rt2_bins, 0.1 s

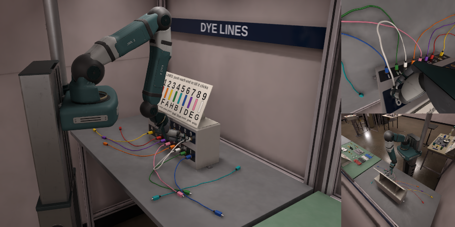R 445 126 149, 91 -17 -37, -17 67 -72, 1, tips 16 35 123, 17 58 125, 6 45 63. Base. Camera 118 -1139 737, 19 92 -34, 98 -21 -1

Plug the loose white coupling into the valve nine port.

0 130 129 128 128 128 128 255 128 130 127 128 126 127 128 128 128 128 128 128
